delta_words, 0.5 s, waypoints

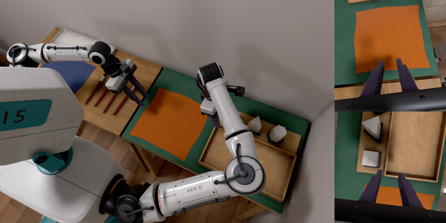R 127 857 407, 19 98 -10, -47 1 -88, 41. L -170 862 511, 43 88 -21, -44 0 -90, 32. Base. Camera 959, -7 88 46, 100 8 0

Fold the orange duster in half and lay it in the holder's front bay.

R left 94 down 22 near 1 tipaway 1 cw 1 tipleft 2 close 9 L right 14 down 40 near 6 tipnear 1 cw 3 tipright 1 B500500500
